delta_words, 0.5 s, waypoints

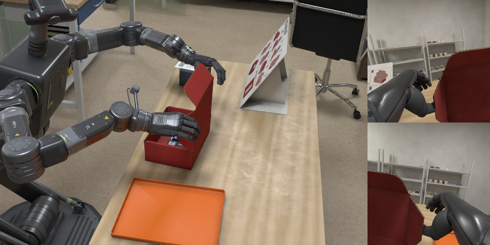R 45 830 1282, 62 69 38, 78 -51 -37, 41, tips 13 19 124, 21 75 126, 4 75 126, -12 76 122, -28 78 109. L 134 831 1606, 31 70 -65, -87 49 12, 42, tips 14 -18 125, 21 -75 126, 4 -75 125, -13 -76 121, -27 -78 109. Base. Camera 1017, 2 53 85, 100 -4 0

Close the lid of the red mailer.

R down 4 away 54 tipaway 3 ccw 13 tipleft 14 open 1t504499500i500500500m500500500r500500500l500501500 L left 21 down 4 near 42 tipaway 5 cw 13 tipleft 13 open 1t502501499i500500499r500501500l501501500
